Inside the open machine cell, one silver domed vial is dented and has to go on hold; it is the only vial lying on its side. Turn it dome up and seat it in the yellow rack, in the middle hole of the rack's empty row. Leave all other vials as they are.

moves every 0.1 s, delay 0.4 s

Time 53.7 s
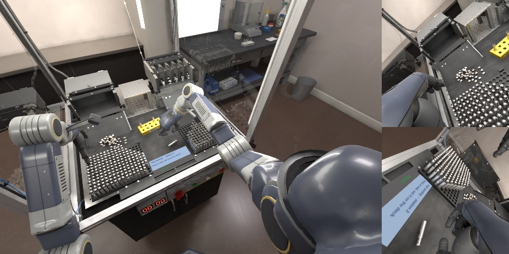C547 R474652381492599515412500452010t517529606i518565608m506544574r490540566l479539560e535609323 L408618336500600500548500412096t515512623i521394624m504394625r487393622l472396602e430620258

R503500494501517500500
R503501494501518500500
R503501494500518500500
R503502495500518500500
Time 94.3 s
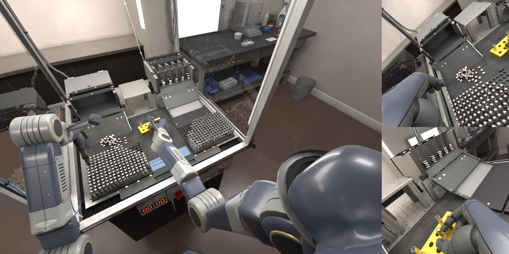C547 R452653399428549550559505581006t515532625i516562626m507544568r490541560l478541555e515624286 L411615334500600500548500412096t515512623i521394624m504394625r487393622l472396602e433617256

Rm500500502
Rr500499501
Rm500500502r500499501
hold
hold
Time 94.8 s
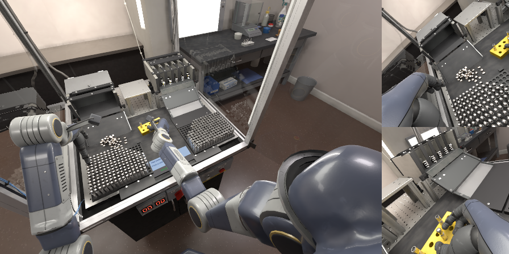C547 R452653399428549550559505581014t515527625i515567626m507544572r490541565l479539559e515624286 L411615334500600500548500412096t515512623i521394624m504394625r487393622l472396602e433617256

R502498498
R506496496
R510494492
R513489489
R517485487
R520479485
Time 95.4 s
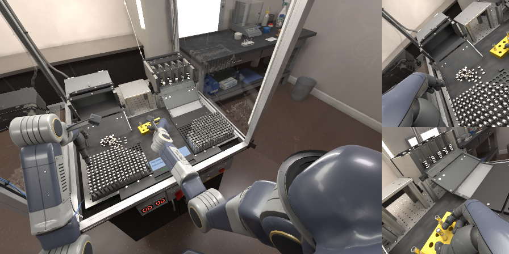C547 R452653399428549550559505580014t515527625i515567626m507544574r490540566l478539560e515625286 L411615334500600500548500412096t515512623i521394624m504394625r487393622l472396602e433617256

R521476484
R521474484
R519475486
R514479489
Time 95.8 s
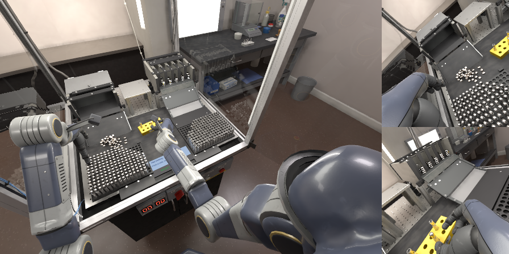C547 R459648394429549550559505580014t515527625i515567626m507544574r490540566l478539560e520628281 L411615334500600500548500412096t515512623i521394624m504394625r487393622l472396602e433617256

R509486493
R504493497
hold
hold
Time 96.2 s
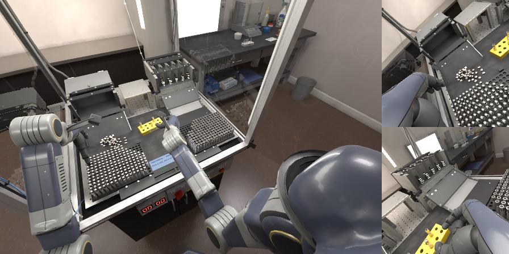C547 R467637388429549550559505580014t515527625i515567626m507544574r490540566l478539560e527631276 L411615334500600500548500412096t515512623i521394624m504394625r487393622l472396602e433617256

R501499499
hold
hold
hold
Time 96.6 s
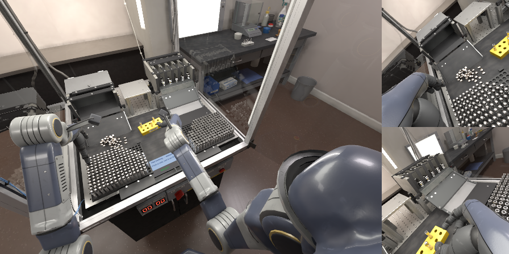C547 R469634387428549550559505581014t515527625i515567626m507544574r490540566l478539560e528631275 L411615334500600500548500412096t515512623i521394624m504394625r487393622l472396602e433617256

hold
hold
hold
hold
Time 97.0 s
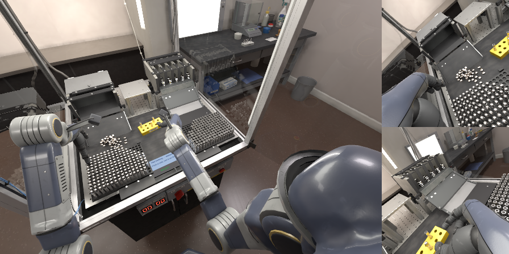C547 R469634387428549550559505581014t515527625i515567626m507544574r490540566l478539560e528631275 L411615334500600500548500412096t515512623i521394624m504394625r487393622l472396602e433617256

hold
hold
hold
hold
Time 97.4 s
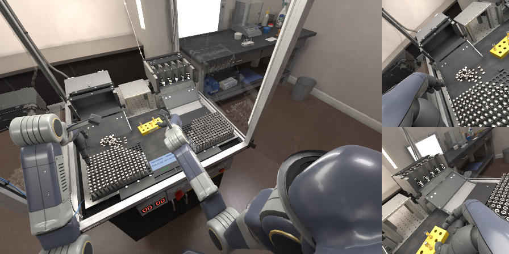C547 R469634387428549550559505581014t515527625i515567626m507544574r490540566l478539560e528631275 L411615334500600500548500412096t515512623i521394624m504394625r487393622l472396602e433617256

done
